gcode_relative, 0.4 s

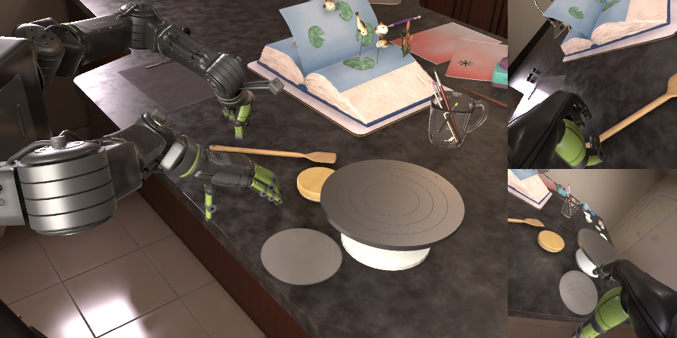R 458 99 128, 20 10 -97, 87 43 22, 96, tips 15 -12 123, 21 106 124, 4 106 125, -13 107 122, -28 104 102. L 390 454 54, -1 0 -100, 0 -100 0, 16, tips 17 -25 106, 17 -68 108, 7 -43 74, -10 -40 66, -22 -39 60. Camera 644 -732 794, -16 81 -57, 98 18 -1

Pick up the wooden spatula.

T2 G91 G1 X1.8 Y-0.8 Z-18.8 A-0.1 B-0.4 C0.5 S15.4
